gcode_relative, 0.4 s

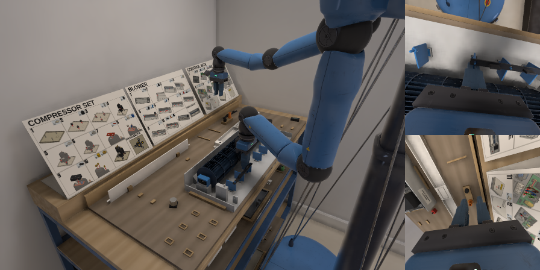R 717 -304 207, -1 0 -100, 100 -9 -1, 22. L 359 72 58, 0 0 -100, 1 100 0, 2. Base. Camera -1 909 666, 50 -73 -46, -83 -56 -2

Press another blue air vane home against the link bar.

T2 G91 G1 X0.4 Y0.6 Z-5.1 A0.0 B0.0 C0.0 S0.1
